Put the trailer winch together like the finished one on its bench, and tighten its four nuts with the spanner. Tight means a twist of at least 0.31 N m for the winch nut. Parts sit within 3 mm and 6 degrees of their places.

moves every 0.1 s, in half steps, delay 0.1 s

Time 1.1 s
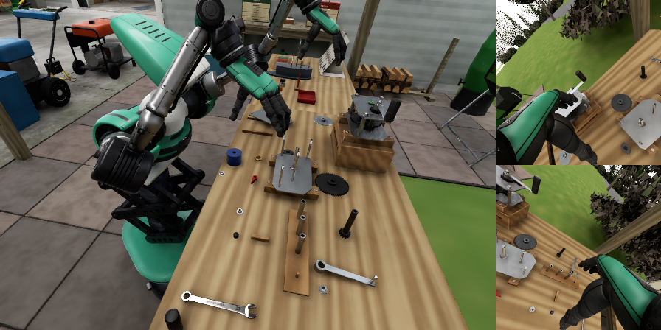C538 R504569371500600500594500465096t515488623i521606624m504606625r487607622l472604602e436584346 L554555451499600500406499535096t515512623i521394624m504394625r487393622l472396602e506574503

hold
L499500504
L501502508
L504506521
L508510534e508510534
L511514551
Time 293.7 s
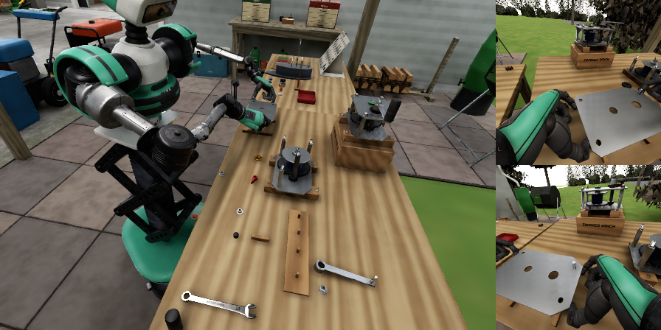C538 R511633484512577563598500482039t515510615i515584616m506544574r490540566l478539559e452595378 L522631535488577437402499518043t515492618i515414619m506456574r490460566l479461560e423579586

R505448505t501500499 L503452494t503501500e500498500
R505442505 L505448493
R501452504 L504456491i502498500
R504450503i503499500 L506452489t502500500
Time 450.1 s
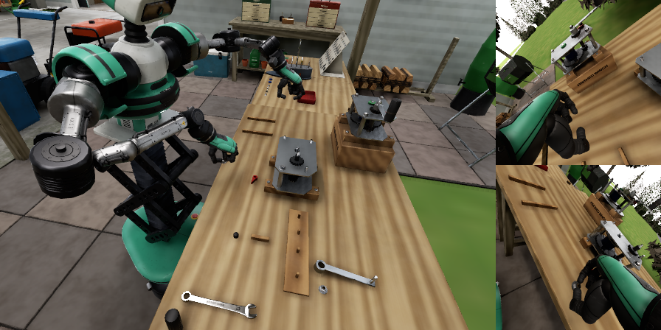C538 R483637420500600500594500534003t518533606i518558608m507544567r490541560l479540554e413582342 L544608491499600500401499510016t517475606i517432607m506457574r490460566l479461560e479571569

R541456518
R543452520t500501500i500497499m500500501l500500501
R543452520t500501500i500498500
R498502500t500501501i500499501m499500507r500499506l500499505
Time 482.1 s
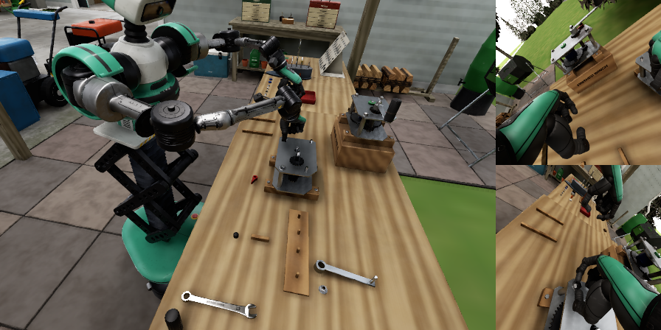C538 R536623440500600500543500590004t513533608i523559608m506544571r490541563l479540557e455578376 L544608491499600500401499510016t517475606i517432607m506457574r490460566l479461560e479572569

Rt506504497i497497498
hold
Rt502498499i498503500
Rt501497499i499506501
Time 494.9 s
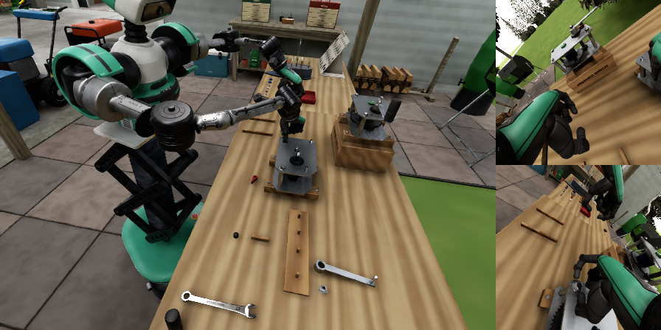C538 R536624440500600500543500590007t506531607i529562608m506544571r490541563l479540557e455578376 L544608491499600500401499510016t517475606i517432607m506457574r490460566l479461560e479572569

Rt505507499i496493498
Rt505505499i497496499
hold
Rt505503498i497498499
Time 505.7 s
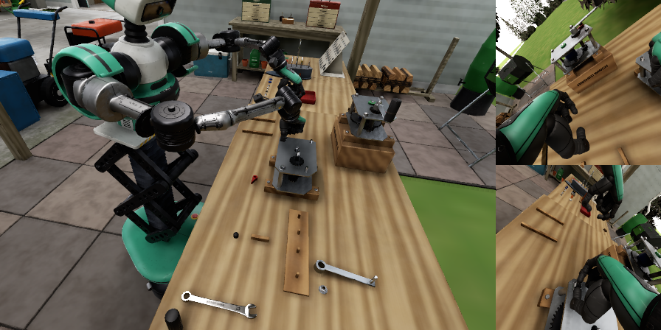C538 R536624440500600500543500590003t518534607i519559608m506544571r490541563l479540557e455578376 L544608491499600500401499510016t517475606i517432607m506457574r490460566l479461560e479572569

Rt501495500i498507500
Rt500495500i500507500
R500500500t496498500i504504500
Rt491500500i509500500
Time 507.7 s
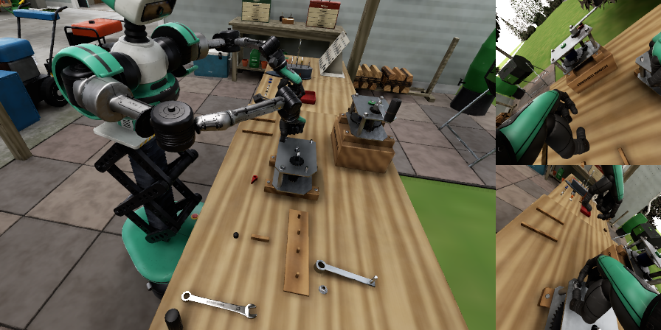C538 R536624440500600500543500590005t518532607i518560607m506544571r490541563l479540557e455578376 L544608491499600500401499510016t517475606i517432607m506457574r490460566l479461560e479572569

Rt501497499i499507500
Rt497498500i502505500
Rt493499500i507501500
Rt489501500i510497500
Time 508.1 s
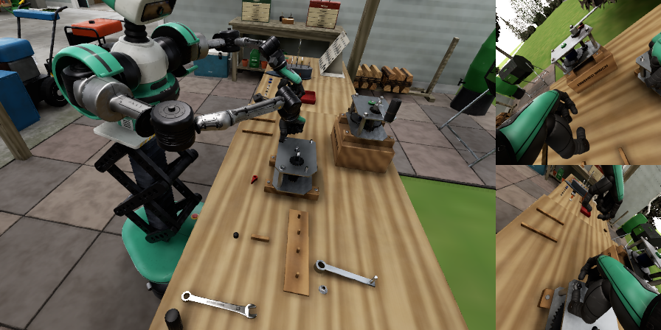C538 R536624440500600500543500590012t516528607i521566608m506544571r490541563l479540557e455578377 L544608491499600500401499510016t517475606i517432607m506457574r490460566l479461560e479572569

Rt489502500i509496500
Rt494504500i504495500
Rt500506500i499494499
Rt504507499i496493498
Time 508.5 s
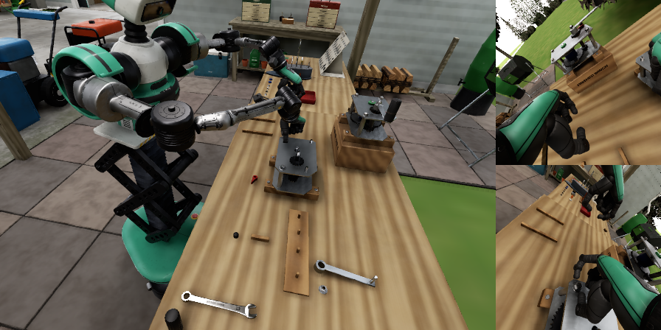C538 R536624440500600500543500590006t506531607i529561608m506544571r490541563l479540557e455578377 L544608491499600500401499510016t517475606i517432607m506457574r490460566l479461560e479572569

Rt505506499i496494498
Rt505504499
Rt505503499
Rt505503498i497498499
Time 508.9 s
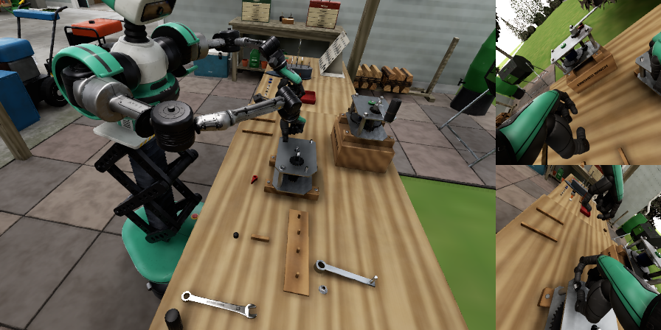C538 R536624440500600500543500590001t509534607i526557607m506544571r490541563l479540557e455578376 L544608491499600500401499510016t517475606i517432607m506457574r490460566l479461560e479572569

Rt506503498
Rt507503498i496499499
Rt507503498i496499499
Rt506504497i496498499
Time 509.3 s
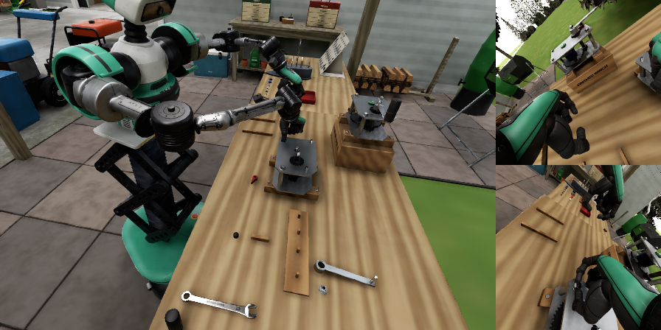C538 R536624440500600500543500590004t515532608i522559608m506544571r490541563l479540557e455578376 L544608491499600500401499510016t517475606i517432607m506457574r490460566l479461560e479572569

R500500502t505504497
Rt502499499i498502500
Rt501498499i498505501
Rt501497499i499507501
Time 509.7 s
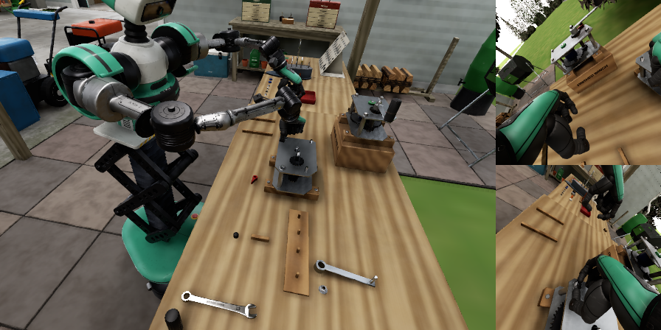C538 R536624440500600500543500590006t519531607i518561608m506544571r490541563l479540557e455578376 L544608491499600500401499510016t517475606i517432607m506457574r490460566l479461560e479572569

Rt500497499i501505500
Rt495499500i505502500
Rt490501500i509499500
Rt488502500i510497500
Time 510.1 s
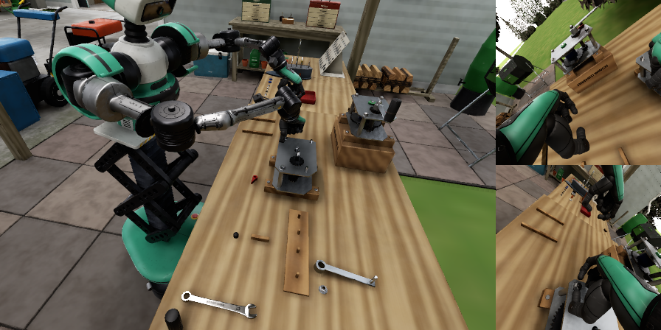C538 R536624440500600500543500590011t516529607i521566608m506544571r490541563l479540557e455578377 L544608491499600500401499510016t517475606i517432607m506457574r490460566l479461560e479572569

Rt492503500i507496500
Rt498504500i501495499
Rt503506499i497493498
Rt505507499i496492498
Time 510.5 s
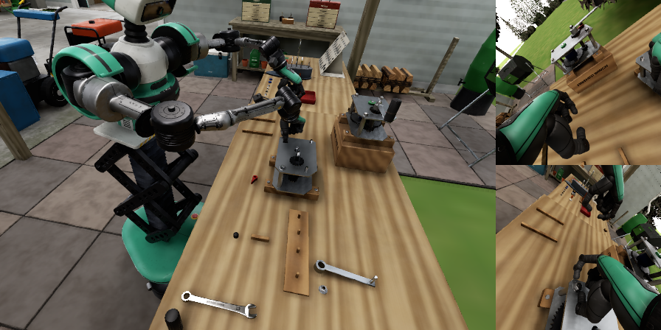C538 R536624440500600500543500590003t507533607i528559607m506544571r490541563l479540557e455578376 L544608491499600500401499510016t517475606i517432607m506457574r490460566l479461560e479572569

Rt505505499i497495499
hold
Rt505503499i497498499
Rt506503498i496499498
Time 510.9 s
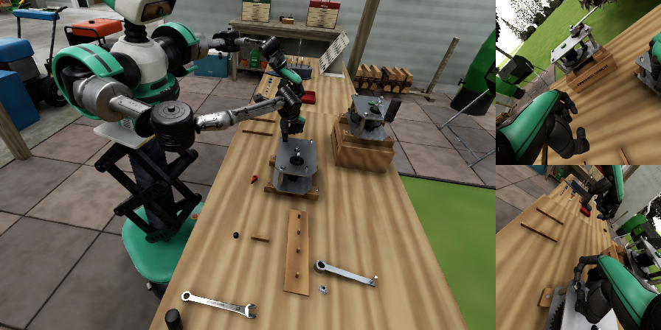C538 R536624440500600500543500590002t509534607i526557608m506544571r490541563l479540557e455578376 L544608491499600500401499510016t517475606i517432607m506457574r490460566l479461560e479572569

Rt507503498i496499499
Rt507503497i496498498
Rt506503497i496497498
Rt506504497
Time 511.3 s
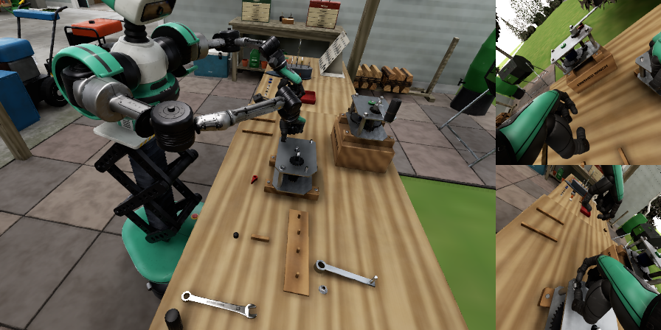C538 R536624440500600500543500590004t516533607i521560608m506544571r490541563l479540557e455578376 L544608491499600500401499510016t517475606i517432607m506457574r490460566l479461560e479572569

Ri498497499
Rt502498499i499503500
Rt501497499i498506500
Rt500496500i499506501
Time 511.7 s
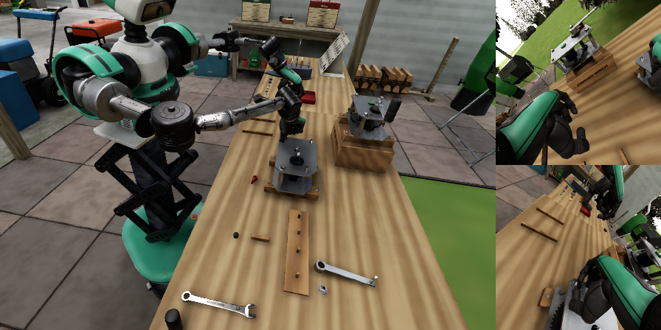C538 R536624440500600500543500590006t519531607i518561607m506544571r490541563l479540557e455578376 L544608491499600500401499510016t517475606i517432607m506457574r490460566l479461560e479572569

Rt497498500i503504500
Rt492500500i508500500
Rt489502500i511497500
Rt490502500i509496500
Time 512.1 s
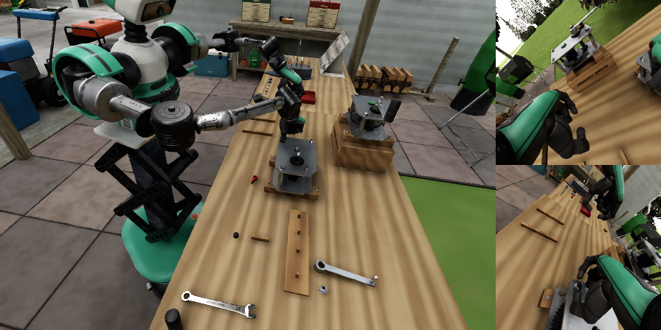C538 R536624440500600500543500590011t513529607i524565608m506544571r490541563l479540557e455578377 L544608491499600500401499510016t517475606i517432607m506457574r490460566l479461560e479572569

Rt495503500i503495500
Rt501506500i498494499
Rt505508499i496493498
Rt505506499i496495498
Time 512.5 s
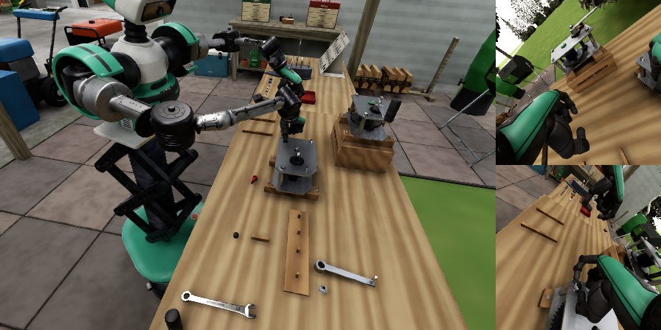C538 R536624440500600500543500590003t507533607i528559607m506544571r490541563l479540557e455578376 L544608491499600500401499510016t517475606i517432607m506457574r490460566l479461560e479572569

Rt505504499
hold
Rt506503498i497498499
Rt506503498i496498499
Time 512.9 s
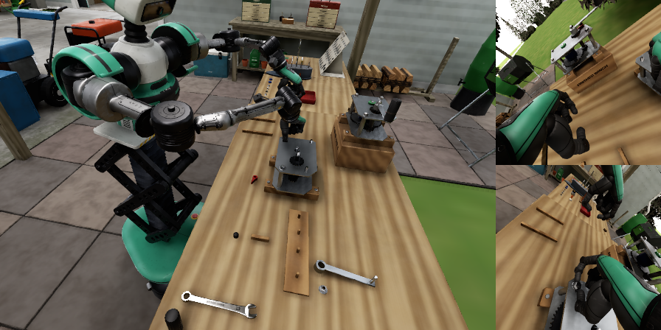C538 R536624440500600500543500590002t510534607i525558608m506544571r490541563l479540557e455578376 L544608491499600500401499510016t517475606i517432607m506457574r490460566l479461560e479572569

Rt507503498i496498499
Rt507503497i496498498
Rt506503497i496497498
Rt505503497
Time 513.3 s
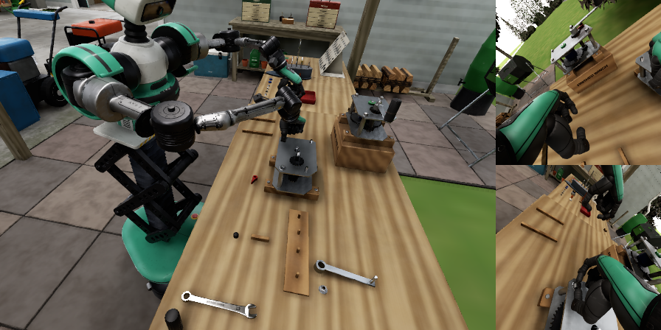C538 R536624440500600500543500590003t516534607i520559608m506544571r490541563l479540557e455578376 L544608491499600500401499510016t517475606i517432607m506457574r490460566l479461560e479572569

Rt502497501i498503501
Rt501496501i499506501
Rt501495501i499507501
Rt499497500i502505500
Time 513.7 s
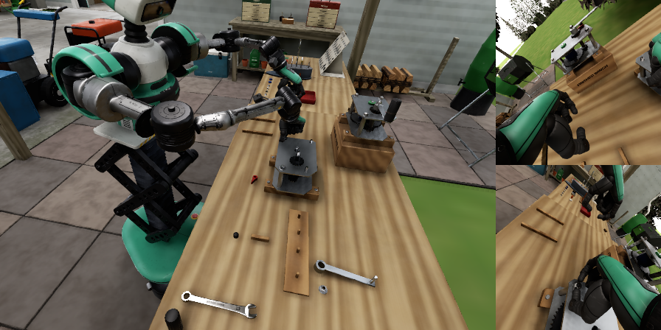C538 R536624440500600500543500590009t519530607i517564608m506544571r490541563l479540557e455578377 L544608491499600500401499510016t517475606i517432607m506457574r490460566l479461560e479572569

Rt494499500i506501500
Rt490501500i510498500
Rt489502500i510496500
Rt493503500i506496500
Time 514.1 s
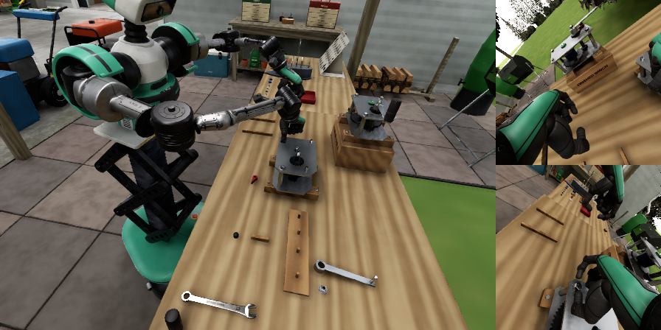C538 R536624440500600500543500590010t511529607i526565608m506544571r490541563l479540557e455578377 L544608491499600500401499510016t517475606i517432607m506457574r490460566l479461560e479572569

Rt499505499i500494499
Rt503507499i496493498
Rt505507499i496493498
Rt504504500i497496499
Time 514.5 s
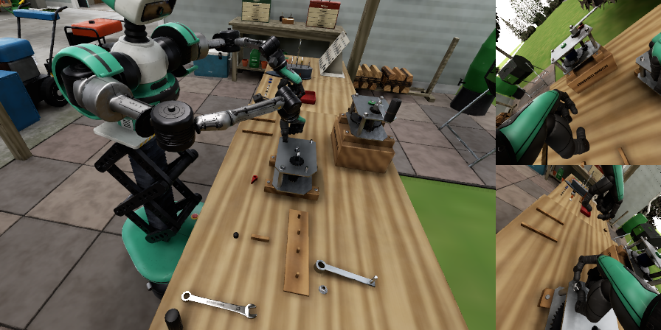C538 R536624440500600500543500590001t509535606i527557607m506544571r490541563l479540557e455578376 L544608491499600500401499510016t517475606i517432607m506457574r490460566l479461560e479572569

Rt504502499
Rt504501499i497499499
Rt505501499i497499499
Rt505501499i496499499
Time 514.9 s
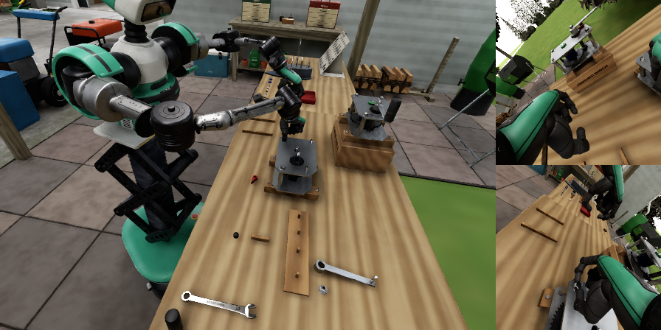C538 R536624440500600500543500590001t513534607i524557607m506544571r490541563l479540557e455578376 L544608491499600500401499510016t517475606i517432607m506457574r490460566l479461560e479572569

Rt505502499i496499499
Rt505502498i496499499
Rt505502498
hold
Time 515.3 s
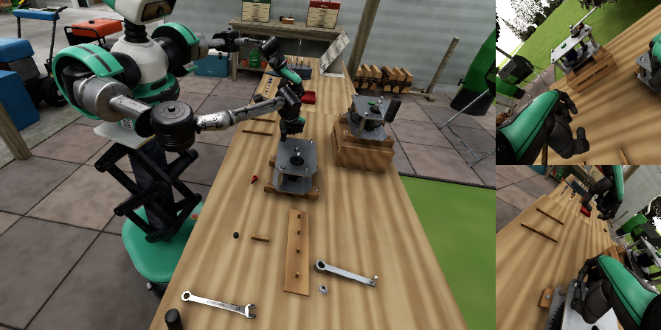C538 R536624440500600500543500590002t518534606i519558607m506544571r490541563l479540557e455578376 L544608491499600500401499510016t517475606i517432607m506457574r490460566l479461560e479572569

Rt501496501i498505501
Rt501495501i499508501
Rt499495500
R500500500t495498500i504503500
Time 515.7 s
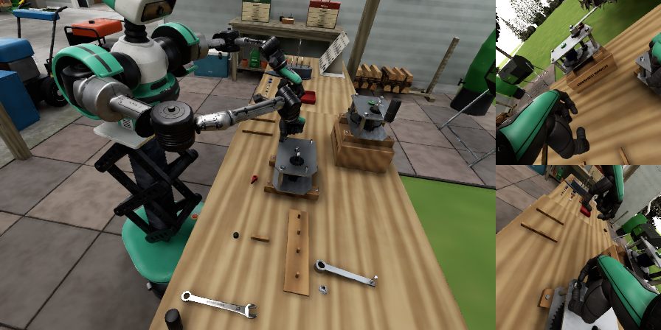C538 R536624440500600500543500590009t519530607i518564608m506544571r490541563l479540557e455578376 L544608491499600500401499510016t517475606i517432607m506457574r490460566l479461560e479572569

Rt491500500i509499500
Rt489502501i511497500
Rt492503500i508496499
Rt497504500i502495499
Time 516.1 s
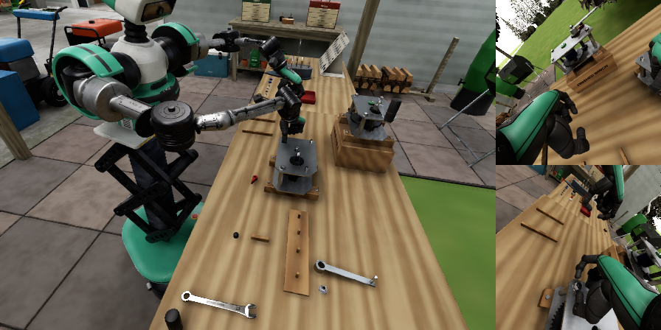C538 R536624440500600500543500590009t509530607i528564608m506544571r490541563l479540557e455578377 L544608491499600500401499510016t517475606i517432607m506457574r490460566l479461560e479572569

Rt502506499i498493499
Rt504507499i495492499
Rt505505499
Ri498498499
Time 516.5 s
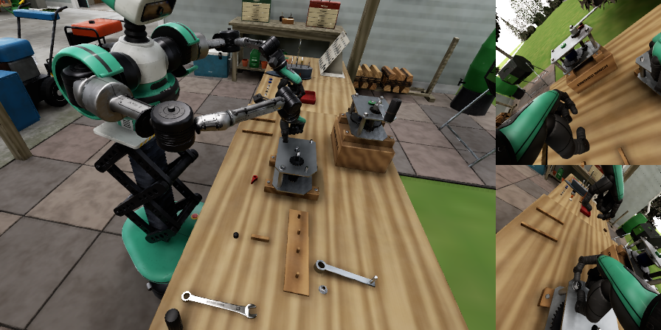C538 R536624440500600500543500590001t508534608i526557608m506544571r490541563l479540557e455578376 L544608491499600500401499510016t517475606i517432607m506457574r490460566l479461560e479572569

Rt505503498i497498498
Rt506503498
Ri496499498
Rt506503497i496498498
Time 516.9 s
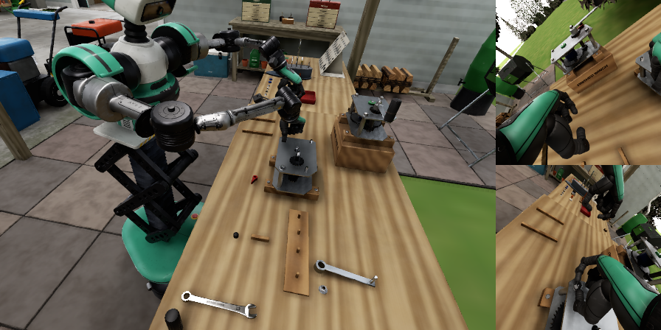C538 R536624440500600500543500590003t512533608i524558608m506544571r490541563l479540557e455578376 L544608491499600500401499510016t517475606i517432607m506457574r490460566l479461560e479572569

Rt506504497i496498498
Rt506504497i497498499
hold
Rt502498499i498503501
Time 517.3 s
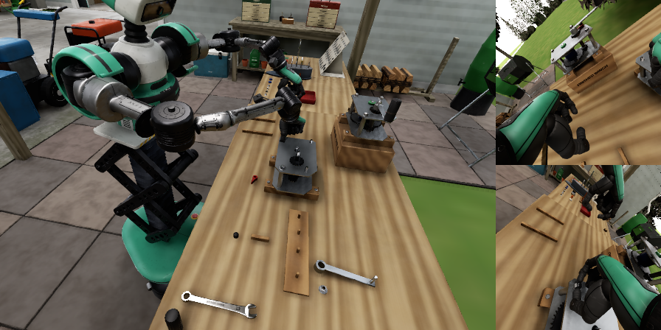C538 R536624440500600500543500590004t518532608i519559607m506544571r490541563l479540557e455578376 L544608491499600500401499510016t517475606i517432607m506457574r490460566l479461560e479572569

Rt501497499i498506501
Rt501497499i499507501
Rt498498499i502505500
Rt493500500i507501500
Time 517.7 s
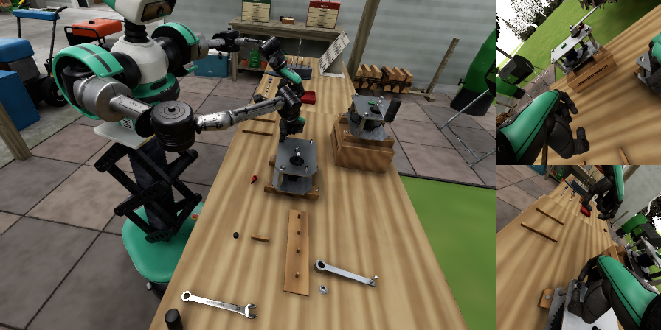C538 R536624440500600500543500590011t519529607i518566608m506544571r490541563l479540557e455578377 L544608491499600500401499510016t517475606i517432607m506457574r490460566l479461560e479572569

Rt489501500i510498500
Rt489502500i509496500
Rt495503500i505495500
Rt500505499i499494499
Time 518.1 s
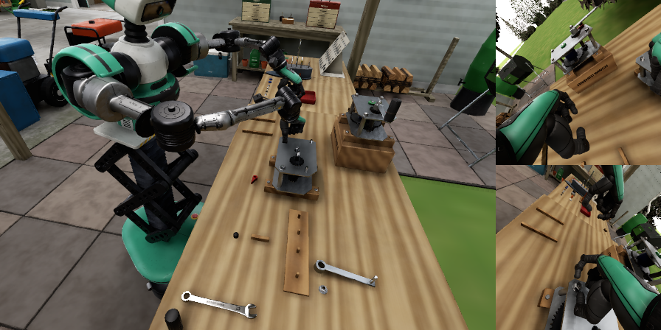C538 R536624440500600500543500590008t507530607i529563608m506544571r490541563l479540557e455578377 L544608491499600500401499510016t517475606i517432607m506457574r490460566l479461560e479572569

Rt504507499i496493498
Rt505506499i496494498
hold
Rt503502500i498499500
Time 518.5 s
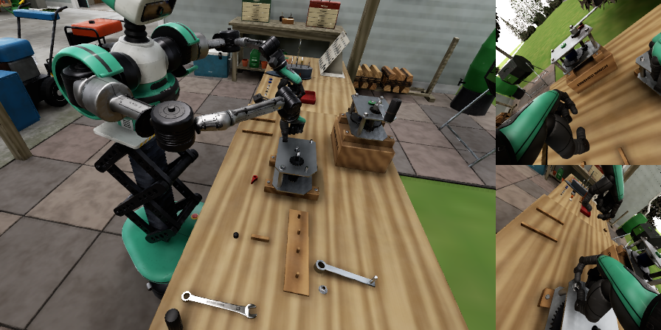C538 R536624440500600500543500590000t510536606i526556607m506544571r490541563l479540557e455578376 L544608491499600500401499510016t517475606i517432607m506457574r490460566l479461560e479572569

Rt504501499
Rt505501499i497499499
Rt505501499i496499499
Rt505502499i496499499
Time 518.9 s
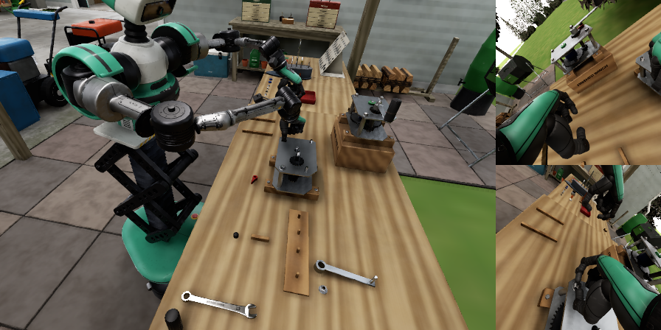C538 R536624440500600500543500590001t514534607i523558607m506544571r490541563l479540557e455578376 L544608491499600500401499510016t517475606i517432607m506457574r490460566l479461560e479572569

Rt505502499i496499499
Rt505502498
Rt503497500i498503500
Rt502496501i499505501
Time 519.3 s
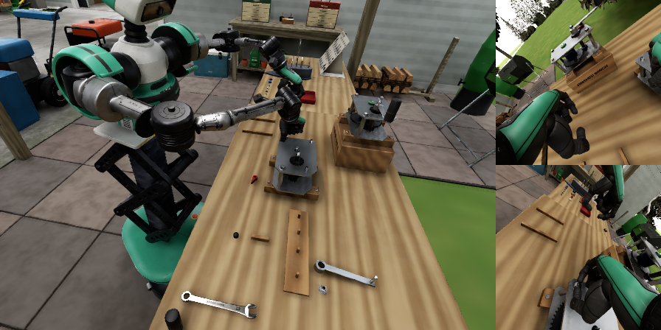C538 R536624440500600500543500590002t518534606i519559607m506544571r490541563l479540557e455578376 L544608491499600500401499510016t517475606i517432607m506457574r490460566l479461560e479572569

Rt501495501i499507501
Rt499496500i501505500
Rt495498500i505502500
Rt490501500i509499500
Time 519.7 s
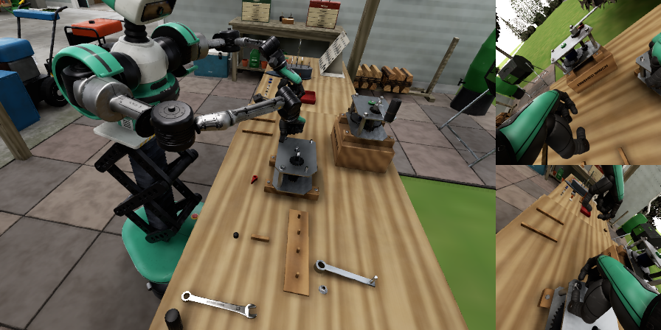C538 R536624440500600500543500590011t518528607i519566608m506544571r490541563l479540557e455578377 L544608491499600500401499510016t517475606i517432607m506457574r490460566l479461560e479572569

Rt488502500i510497500
Rt492503500i507496500
Rt498504500i501495500
Rt503507499i497493499
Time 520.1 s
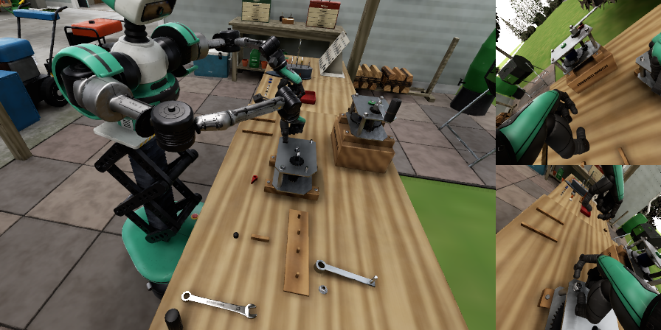C538 R536624440500600500543500590007t506531607i530562608m506544571r490541563l479540557e455578377 L544608491499600500401499510016t517475606i517432607m506457574r490460566l479461560e479572569

Rt505507499i496493498
Rt505505499i497495498
Ri498498499
Rt505503499i497498499
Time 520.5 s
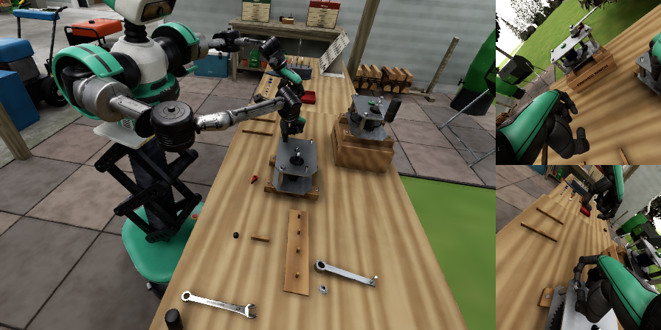C538 R536624440500600500543500590001t509534607i527557607m506544571r490541563l479540557e455578376 L544608491499600500401499510016t517475606i517432607m506457574r490460566l479461560e479572569

Rt506503498i496498498
Rt507503498i496498498
Rt507503497i496498498
Rt506503497i496497498
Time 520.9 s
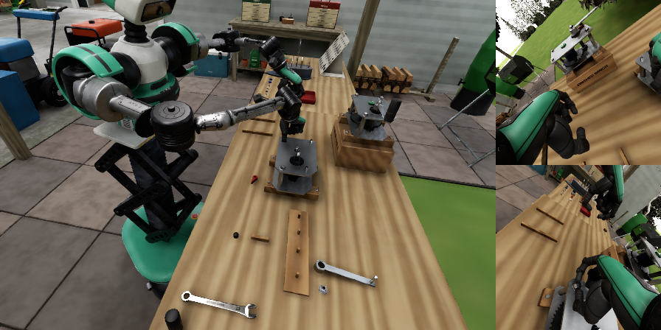C538 R536624440500600500543500590004t513533608i523559608m506544571r490541563l479540557e455578376 L544608491499600500401499510016t517475606i517432607m506457574r490460566l479461560e479572569

Rt506504497i497497498
hold
Rt502498499i499503500
Rt502497499i499506500
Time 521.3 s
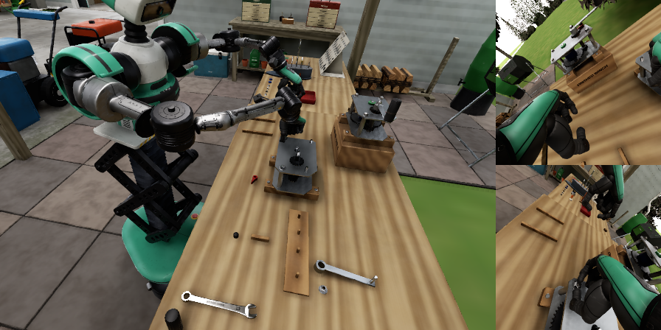C538 R536624440500600500543500590005t518532607i519560607m506544571r490541563l479540557e455578376 L544608491499600500401499510016t517475606i517432607m506457574r490460566l479461560e479572569

Rt500496500i499506501
Rt497498500i503504500
Rt492500500i508500500
Rt489502500i511497500
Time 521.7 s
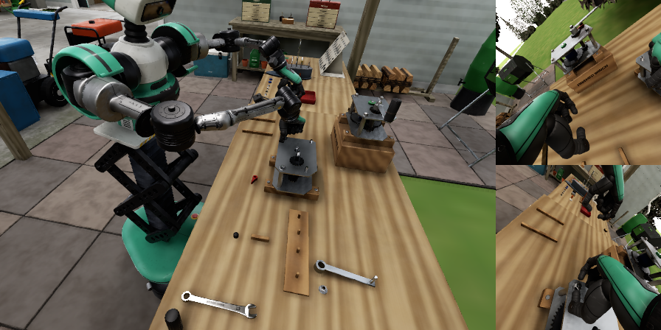C538 R536624440500600500543500590011t517529607i520566608m506544571r490541563l479540557e455578377 L544608491499600500401499510016t517475606i517432607m506457574r490460566l479461560e479572569

Rt490502500i509496500
Rt495503500i503495500
Rt501506500i498494499
Rt504508499i495493498
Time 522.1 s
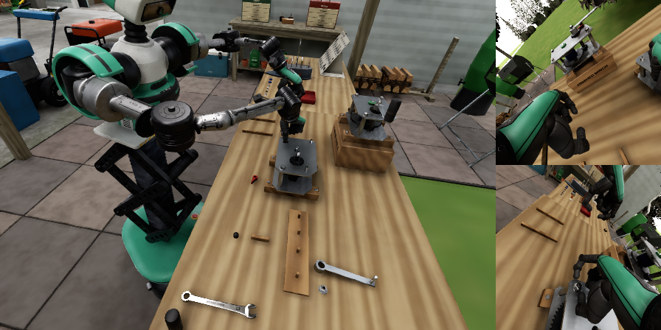C538 R536624440500600500543500590006t506531607i530561608m506544571r490541563l479540557e455578377 L544608491499600500401499510016t517475606i517432607m506457574r490460566l479461560e479572569

Rt505506499
Rt505504499
Rt504501499i498498499
Rt504501499i497499499
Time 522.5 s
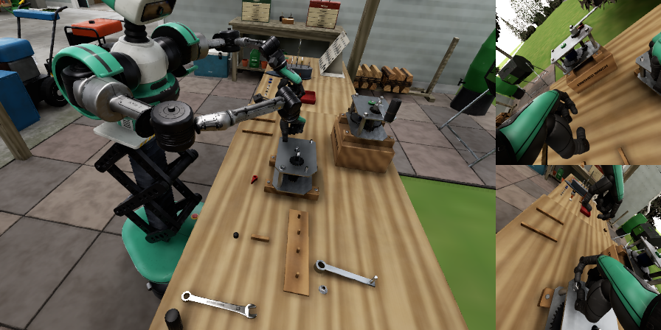C538 R536624440500600500543500590000t510536607i526557607m506544571r490541563l479540557e455578376 L544608491499600500401499510016t517475606i517432607m506457574r490460566l479461560e479572569

Rt505501499i496499499
Rt506501499i496499499
Rt506502498i497499499
Rt505502498i497499499
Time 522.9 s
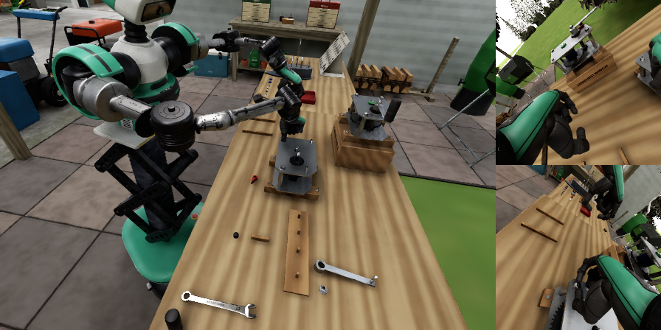C538 R536624440500600500543500590002t515534607i521558607m506544571r490541563l479540557e455578376 L544608491499600500401499510016t517475606i517432607m506457574r490460566l479461560e479572569

Rt504502498
Rt502502499
Rt501499500i499502500
Rt501496501i499506501
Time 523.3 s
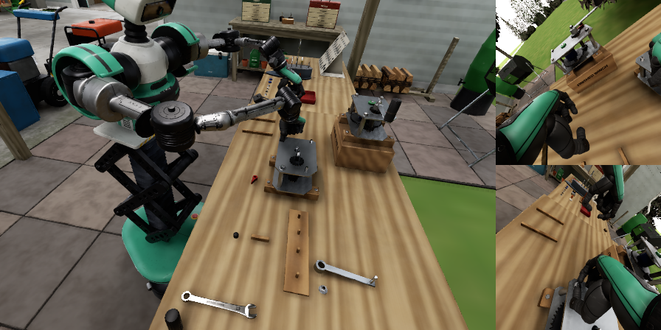C538 R536624440500600500543500590002t518534606i519559607m506544571r490541563l479540557e455578376 L544608491499600500401499510016t517475606i517432607m506457574r490460566l479461560e479572569

Rt501495501i499507501
hold
Rt499498500i500502500
Ri501501500
